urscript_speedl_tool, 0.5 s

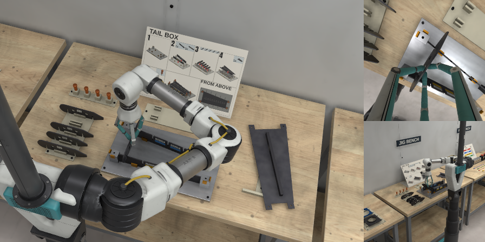R -107 1351 881, 1 100 -2, 96 -2 -26, 9, tips 0 -5 199, 12 8 199, -12 7 200. Base. Camera 1446, 5 81 58, 100 -6 0

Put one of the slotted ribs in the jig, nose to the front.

speedl(in_tool([0.003, -0.002, 0.054, 0.00, 0.00, 0.00]), a=5)
rq_move(255)
set_thumb([0.000, 0.000, 0.000])
set_index([0.000, 0.000, 0.000])
set_middle([0.000, 0.000, 0.000])
set_base([0.000, 0.000, 0.000])
